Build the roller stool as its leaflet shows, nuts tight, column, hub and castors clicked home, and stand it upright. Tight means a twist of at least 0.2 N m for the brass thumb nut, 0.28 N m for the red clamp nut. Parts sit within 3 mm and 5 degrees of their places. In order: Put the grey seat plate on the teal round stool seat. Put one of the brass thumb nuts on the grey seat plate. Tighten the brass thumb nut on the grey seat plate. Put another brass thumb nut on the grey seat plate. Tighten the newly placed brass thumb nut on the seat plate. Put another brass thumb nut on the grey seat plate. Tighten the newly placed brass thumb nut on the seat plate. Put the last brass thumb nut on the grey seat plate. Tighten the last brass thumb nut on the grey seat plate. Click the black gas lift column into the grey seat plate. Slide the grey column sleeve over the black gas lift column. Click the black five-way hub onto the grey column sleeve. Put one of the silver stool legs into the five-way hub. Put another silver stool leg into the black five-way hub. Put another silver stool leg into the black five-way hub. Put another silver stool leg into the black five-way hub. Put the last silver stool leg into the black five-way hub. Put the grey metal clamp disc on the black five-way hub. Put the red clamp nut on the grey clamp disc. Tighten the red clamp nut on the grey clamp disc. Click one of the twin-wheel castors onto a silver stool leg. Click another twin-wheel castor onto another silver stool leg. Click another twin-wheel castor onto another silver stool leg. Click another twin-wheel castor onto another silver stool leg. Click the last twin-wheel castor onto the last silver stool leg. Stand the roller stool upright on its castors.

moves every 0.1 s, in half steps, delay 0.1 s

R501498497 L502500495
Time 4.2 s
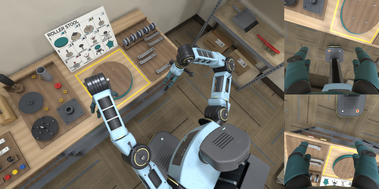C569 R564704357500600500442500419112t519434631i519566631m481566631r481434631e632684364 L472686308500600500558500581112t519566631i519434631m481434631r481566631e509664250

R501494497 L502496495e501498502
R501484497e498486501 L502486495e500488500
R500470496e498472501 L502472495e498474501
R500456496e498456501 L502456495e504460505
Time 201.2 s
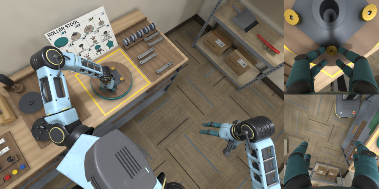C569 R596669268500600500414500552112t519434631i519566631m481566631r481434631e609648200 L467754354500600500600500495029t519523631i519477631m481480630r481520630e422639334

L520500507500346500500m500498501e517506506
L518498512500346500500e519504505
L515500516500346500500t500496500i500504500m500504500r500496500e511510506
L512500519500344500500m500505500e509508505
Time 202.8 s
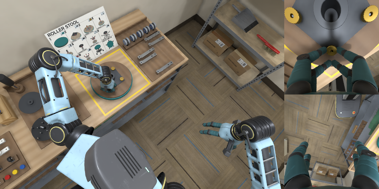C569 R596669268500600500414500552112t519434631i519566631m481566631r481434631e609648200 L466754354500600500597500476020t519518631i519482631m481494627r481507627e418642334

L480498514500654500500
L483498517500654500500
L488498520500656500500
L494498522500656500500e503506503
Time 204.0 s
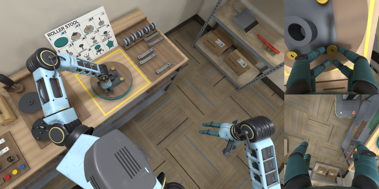C569 R596669268500600500414500552112t519434631i519566631m481566631r481434631e609648200 L463754356500600500567500426031t519524631i519477631m481489628r481512628e418641334

L520498486500346500500t500499500i500501500m500490503r500509503
L522498491500346500500m500491503r500509503
L522498496500346500500i500500501m500493502e535492506
L522500502500346500500r500504501e522502506
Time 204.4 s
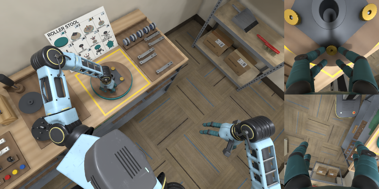C569 R596669268500600500414500552112t519434631i519566631m481566631r481434631e609648200 L467754354500600500600500506029t519523631i519477631m481480631r481521631e424638335

L520500507500344500500e522504506
L518500512500344500500e511510506
L515498516500346500500t500495500i500506500m500505500r500495500e511510506
L510498520502346499500m500505500r500495500e515506505
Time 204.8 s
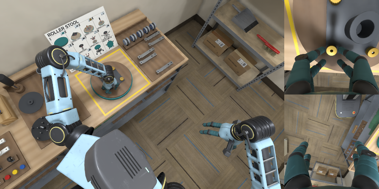C569 R596669268500600500414500552112t519434631i519566631m481566631r481434631e609648200 L470754356500600500566501575029t519523631i519477631m481478631r481523631e426639336

L505498519502354499500t500495500i500506500m500505500r500495500e506508504
L503500514502396499500t500499500i500503499m500501500r500499500e499512503
L500500506500444500500t500496498i500508497m500505498r500495498
Lt500492497i500513495m500510496r500490496
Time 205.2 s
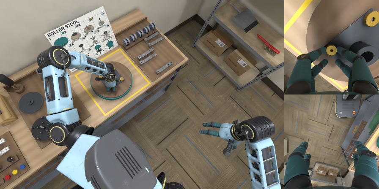C569 R596669268500600500414500552112t519434631i519566631m481566631r481434631e609648200 L471754359500600500497500600022t519519631i519481632m481482631r481518631e427640336

Lt500490496i500516494m500513495r500487495
hold
Lt500490497i500516494m500506498r500494498
L498498494500526500500
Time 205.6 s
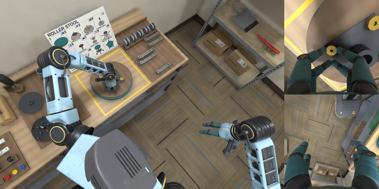C569 R596669268500600500414500552112t519434631i519566631m481566631r481434631e609648200 L471754359500600500492500600020t519518630i519482631m481493627r481507627e426641336

L497498486500574500500
L495498481500618500500
L491498478500642500500
L485498478500650500500
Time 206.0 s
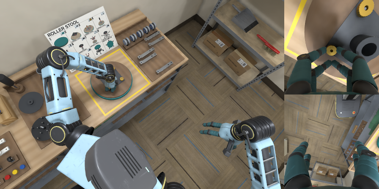C569 R596669268500600500414500552112t519434631i519566631m481566631r481434631e609648200 L471754357500600500545500589020t519518631i519482631m481493627r481507627e424642336

L482498481500652500500
L477498485500654500500
L475498491500654500500
L475498497500654500500
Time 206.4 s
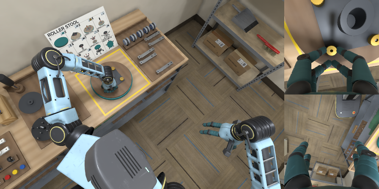C569 R596669268500600500414500552112t519434631i519566631m481566631r481434631e609648200 L468754354500600500598500521020t519518631i519482631m481493627r481507627e419643335

L475498501500654500500
L477498507500654500500
L479498513500654500500
L481498516500656500500
